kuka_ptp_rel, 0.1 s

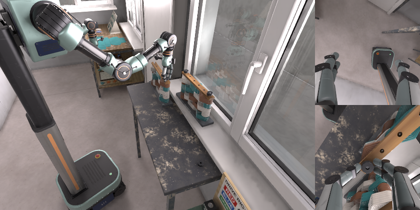R joints 35 10 76 8 -112 -27, 581 -308 200, -1 0 -100, 91 41 -1, 28, tips 0 -23 146, 12 21 147, -12 21 147. L joints 5 23 112 25 -115 99, 424 327 174, 0 0 -100, 0 -100 0, 126, tips 0 75 145, 12 -74 147, -12 -74 147. Torso joints 943. Base. Camera -112 -1030 782, 51 59 -62, 76 -65 0

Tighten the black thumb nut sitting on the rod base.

R: GRIP(27.7)
